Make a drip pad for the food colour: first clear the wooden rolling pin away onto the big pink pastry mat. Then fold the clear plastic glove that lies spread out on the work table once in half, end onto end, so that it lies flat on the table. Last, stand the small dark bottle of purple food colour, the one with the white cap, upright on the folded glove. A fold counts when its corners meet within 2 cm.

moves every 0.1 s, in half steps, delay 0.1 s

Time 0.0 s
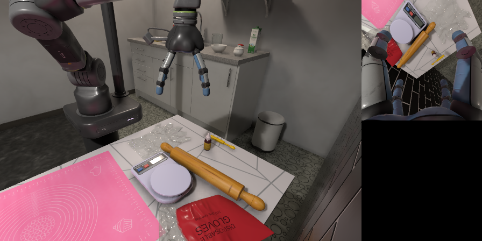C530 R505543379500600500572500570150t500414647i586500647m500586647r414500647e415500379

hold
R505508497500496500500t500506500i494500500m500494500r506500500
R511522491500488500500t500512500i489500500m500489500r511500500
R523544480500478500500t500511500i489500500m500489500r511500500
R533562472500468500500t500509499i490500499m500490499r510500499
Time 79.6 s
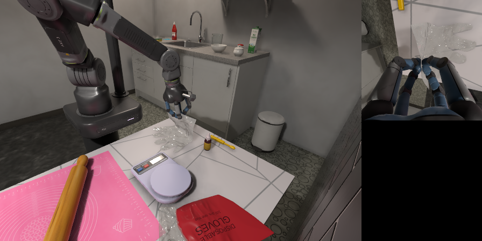C530 R503595426519597511402519499005t500489645i510500644m501510645r492499644e416490390

R522484531484506512500
R519486526484504509500
R512492516
R505496509495502503500
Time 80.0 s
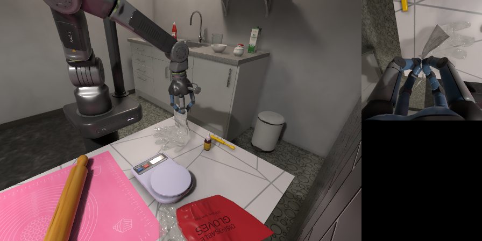C530 R507592431513599501401513501004t500489645i510501644m501509645r492499644e424486398

hold
hold
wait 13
R497500499500508500500
R495500498499516498500
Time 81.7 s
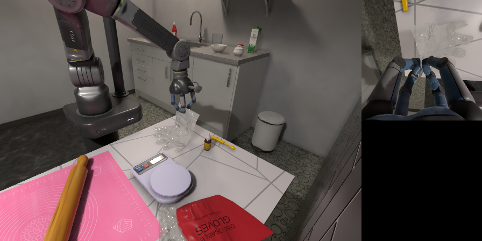C530 R507592432512599500401512501004t500489645i510501644m501509645r492499644e426485400

R491500496501526497500
R488498495501532497500
R487498494501536497500
R485500494498536497500
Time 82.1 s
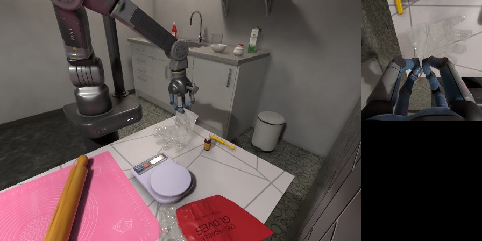C530 R506592431513599498402513517004t500489645i510501644m501509645r492499644e423482405

R479504491502530495500
R470506487503520489500e457490506
R460510482508512486500
R456512479509508483500
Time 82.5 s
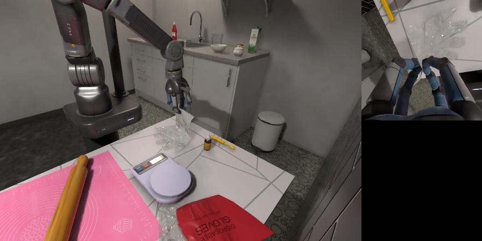C530 R502592429517598496407517533004t500489645i510501644m501509645r492499644e417480407

R455516477508504486500
R456522479507504489500
R459526480508502493500
R461530481510502497500
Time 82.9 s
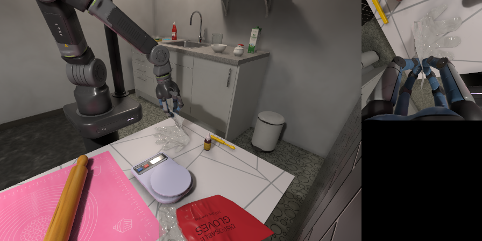C530 R495595426525597500410523537004t500489645i510501644m501509645r492499644e408480406

R464534481512500500500
R467538482511500503500
R472540484512500505500
R476542486513500506500
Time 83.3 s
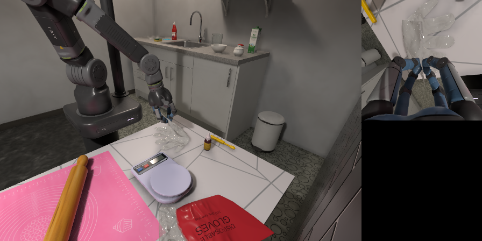C530 R488601423526596506410521539004t500489645i510501644m501509645r492499644e404483400

R482540489514500504500
R486538492511500503500
R490534494507500501500
R493528495507500501500
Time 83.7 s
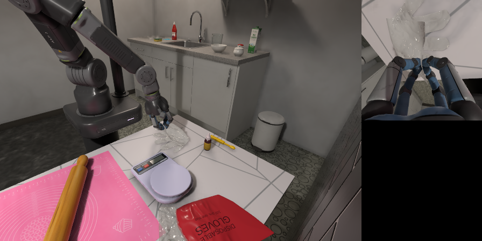C530 R485608421523596514410516540004t500489645i510501644m501509645r492499644e404487393

R496518498
hold
hold
hold
